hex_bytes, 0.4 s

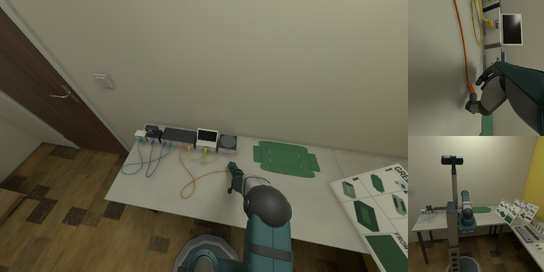R 214 866 358, 50 83 25, -45 0 90, 13, tips 17 27 106, 17 67 108, 7 43 74. Base. Head 100 54. Camera 877, 0 81 59, 100 0 0

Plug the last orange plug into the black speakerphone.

81C7FD83B800800800DDA800800800800800800800800800800800800800800
